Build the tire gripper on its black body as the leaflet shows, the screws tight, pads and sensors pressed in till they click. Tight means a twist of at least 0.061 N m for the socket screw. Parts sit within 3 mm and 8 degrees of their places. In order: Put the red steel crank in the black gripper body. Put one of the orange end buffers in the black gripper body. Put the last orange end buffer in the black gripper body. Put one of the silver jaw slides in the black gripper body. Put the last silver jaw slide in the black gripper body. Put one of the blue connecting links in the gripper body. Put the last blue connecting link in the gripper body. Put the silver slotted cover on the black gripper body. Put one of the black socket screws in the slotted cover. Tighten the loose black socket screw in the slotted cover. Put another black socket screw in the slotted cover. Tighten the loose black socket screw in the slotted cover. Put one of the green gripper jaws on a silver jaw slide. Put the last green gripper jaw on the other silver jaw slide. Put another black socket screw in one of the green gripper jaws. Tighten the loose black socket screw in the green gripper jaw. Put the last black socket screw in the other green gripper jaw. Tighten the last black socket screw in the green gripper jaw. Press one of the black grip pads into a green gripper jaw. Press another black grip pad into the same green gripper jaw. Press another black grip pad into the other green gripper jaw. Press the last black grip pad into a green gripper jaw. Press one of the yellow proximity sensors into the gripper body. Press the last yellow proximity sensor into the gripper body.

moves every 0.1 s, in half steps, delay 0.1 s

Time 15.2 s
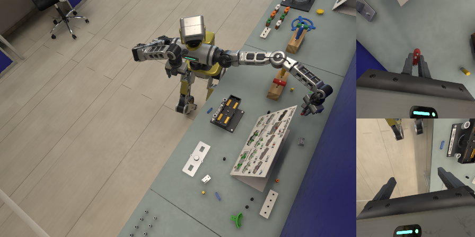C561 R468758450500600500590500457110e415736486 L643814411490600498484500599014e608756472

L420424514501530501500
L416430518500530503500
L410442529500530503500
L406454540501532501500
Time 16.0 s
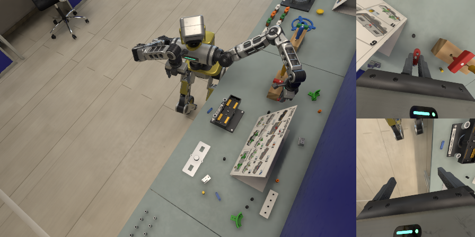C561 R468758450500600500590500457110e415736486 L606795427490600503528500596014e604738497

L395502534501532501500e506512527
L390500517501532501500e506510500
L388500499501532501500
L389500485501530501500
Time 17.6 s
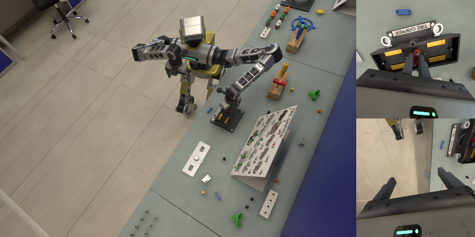C561 R468758450500600500590500457110e415736486 L535808421494599509586500552014e593738460

hold
L500500500
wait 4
L503504500500498500500
L503506500
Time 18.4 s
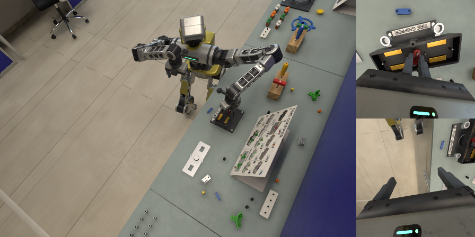C561 R468758450500600500590500457110e415736486 L536808421495599509585500552014e593738460

L500506500
L499508501
L500510500
L500508500
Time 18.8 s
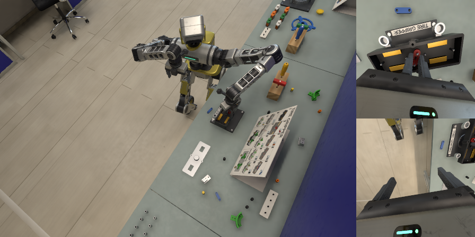C561 R468758450500600500590500457110e415736486 L536810421495599509585500552014e594738460

hold
L500500500
hold
L500500500
L500506500
L500512500
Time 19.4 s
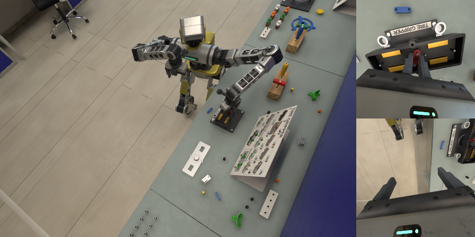C561 R468758450500600500590500457110e415736486 L536810421494599509585500552014e594739460

L500510500
hold
hold
L500504500500500500514
L500504500500500500505
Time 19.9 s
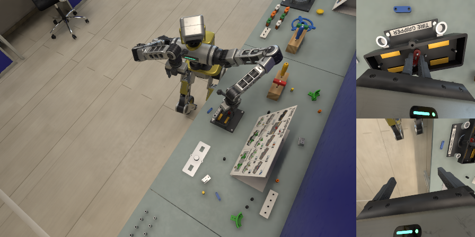C561 R468758450500600500590500457110e415736486 L536812421494599509585500552014e594739459

hold
hold
hold
hold
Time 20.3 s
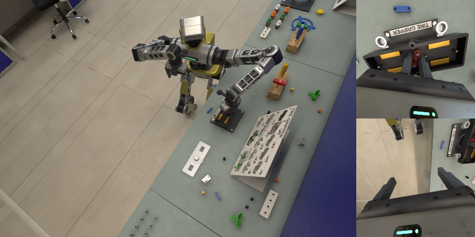C561 R468758450500600500590500457110e415736486 L536812421494599509585500552019e594739459

hold
hold
L500484500
L500470500
L500464500
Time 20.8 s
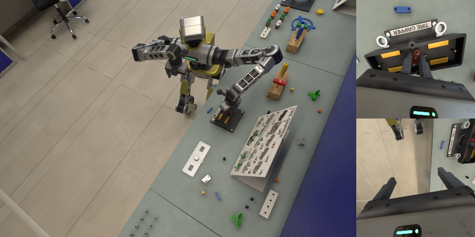C561 R468758450500600500590500457110e415736486 L536809421494599509585500552019e594738460

L503462500500498500517
L526448498499492499500
L552436498497484497500
L581450499496480496500e537514555
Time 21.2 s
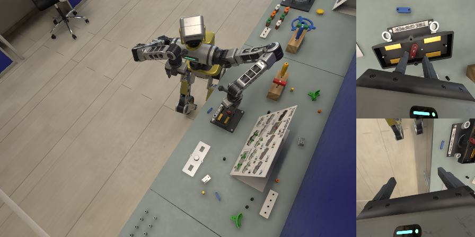C561 R468758450500600500590500457110e415736486 L541798421495600508582500557036e597738466

L601474497496478496500e541524560
L609490498496478496500e538526563
L612498498495478494500e528516564
L612500498496478493500e517504560
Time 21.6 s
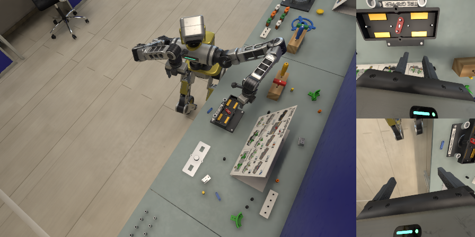C561 R468758450500600500591500457110e415736486 L563794420496600503572501570036e605743479

L613500496496476493500e510496556
L615500498496476493500
L613502499496478493500
L613502499496478493500
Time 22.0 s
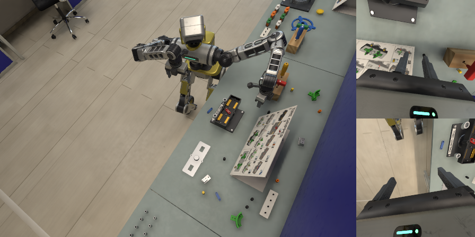C561 R468758450500600500590500457110e415736486 L587794420500600500559500581036e607742489

L613500496496478493500
L613500496498478491500
L613500499498476491500
L613500499496476493500
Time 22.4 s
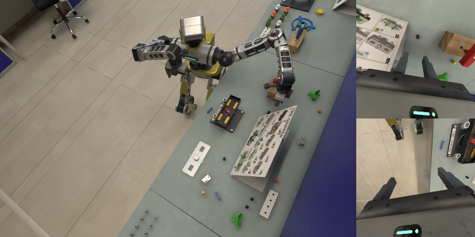C561 R468758450500600500590500457110e415736486 L610795419504600498545500589036e607743493

L613500499496478493500
L610504499498478491500
L610508499499478490500
L609518498498478491500
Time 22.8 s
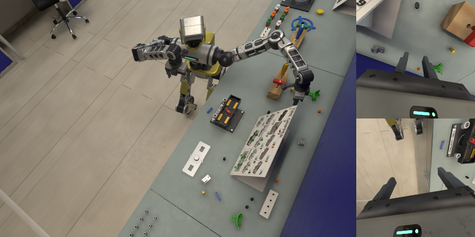C561 R468758450500600500590500457110e415736486 L634795419509600497529500596036e608745490

L608528499498478491500
L602542499498478491500
L596556498500478492500
L589568497500476492500
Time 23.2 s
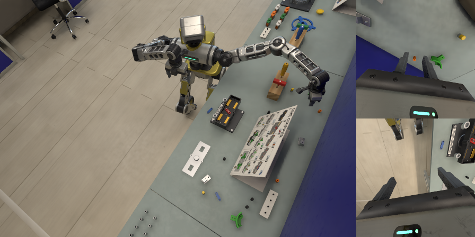C561 R468758450500600500590500457110e415736486 L656804419515599498513500599036e609752481

L582574498500478492500
L571570500500480492500
L558562498499484493500
L540548499500488494500
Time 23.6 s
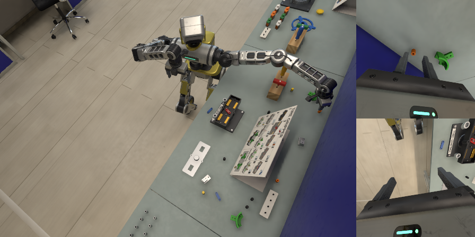C561 R468758450500600500591500457110e415736486 L671818419519598500498500600036e609763470

L523536498502492496500
L510518499
L503506500499500499500
hold
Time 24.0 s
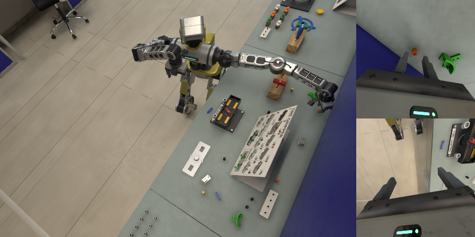C561 R468758450500600500590500457110e415736486 L674823419521598501495500600036e609768466

hold
hold
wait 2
L497510494
L496520490
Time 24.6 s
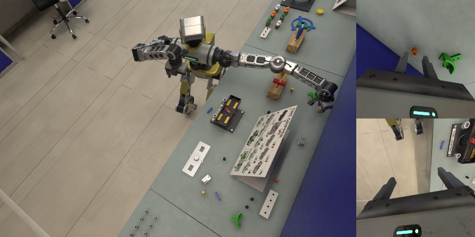C561 R468758450500600500590500457110e415736486 L674823419521598501495500600036e609768466

L498522491
L500518497
L500516500
L500514500
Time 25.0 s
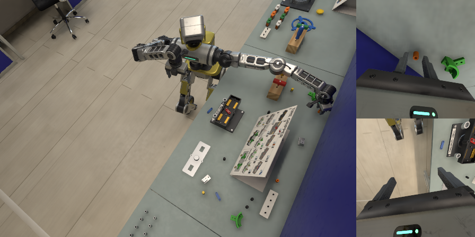C561 R468758450500600500590500457110e415736486 L673827418521598501495500600036e609770465

hold
hold
hold
L500500500500500500464
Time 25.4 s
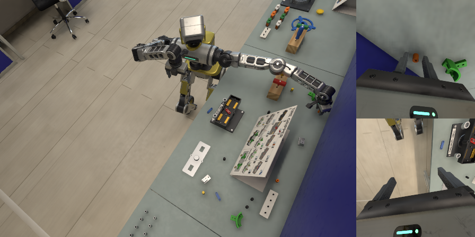C561 R468758450500600500590500457110e415736486 L673828417521598501495500600036e609770465

hold
hold
hold
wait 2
L500484500
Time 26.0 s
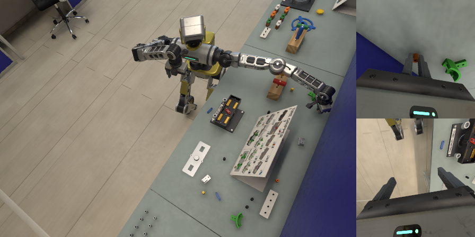C561 R468758450500600500590500457110e415736486 L673829417521598501495500600014e609770465

L496464498500504500500
L478438496500514500500
L454422494500528500500
L435416494500536500500
